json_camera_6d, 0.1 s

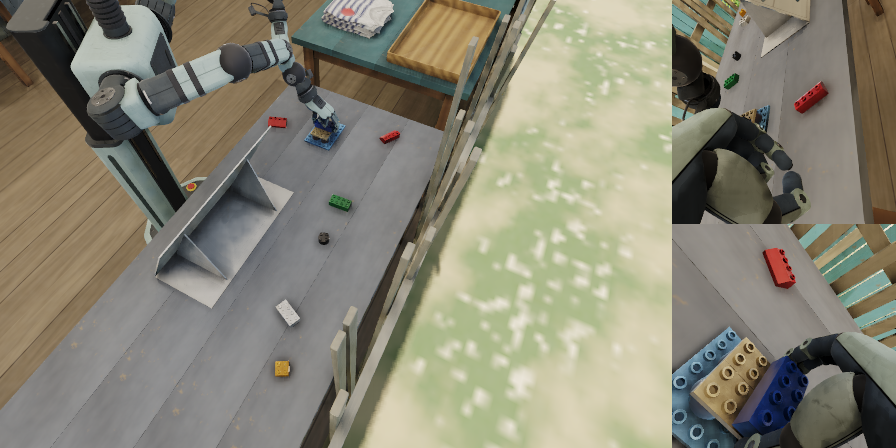R -37 -336 1257, 0 52 85, 89 39 -23, 62, tips 13 1 104, 20 76 105, 5 76 105, -8 36 47. L -198 -582 1302, -1 52 85, -18 -84 51, 0, tips 15 -31 90, 15 -48 92, 6 -36 62, -8 -34 55. Base. Camera 945, 1 -52 -86
{"right": {"position": [-0.037, -0.336, 1.257], "rotation": [0.456, -0.760, 0.464, 0.890, 0.392, -0.233], "gripper": 0.062, "thumb": [0.013, 0.001, 0.104], "index": [0.020, 0.076, 0.105], "middle": [0.005, 0.076, 0.105], "ring": [-0.008, 0.036, 0.047]}, "left": {"position": [-0.198, -0.582, 1.302], "rotation": [-0.984, 0.143, -0.102, -0.175, -0.842, 0.511], "gripper": 0.000, "thumb": [0.015, -0.031, 0.090], "index": [0.015, -0.048, 0.092], "middle": [0.006, -0.036, 0.062], "ring": [-0.008, -0.034, 0.055]}, "base": [0.000, 0.000, 0.000]}

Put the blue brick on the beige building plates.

{"right": {"position": [-0.038, -0.340, 1.252], "rotation": [0.456, -0.760, 0.464, 0.890, 0.392, -0.233], "gripper": 0.071, "thumb": [0.013, -0.005, 0.104], "index": [0.020, 0.083, 0.105], "middle": [0.005, 0.082, 0.105], "ring": [-0.008, 0.035, 0.049]}, "left": {"position": [-0.198, -0.582, 1.303], "rotation": [-0.984, 0.143, -0.102, -0.175, -0.842, 0.510], "gripper": 0.000, "thumb": [0.015, -0.031, 0.090], "index": [0.015, -0.048, 0.092], "middle": [0.006, -0.036, 0.061], "ring": [-0.008, -0.034, 0.055]}, "base": [0.000, 0.000, 0.000]}
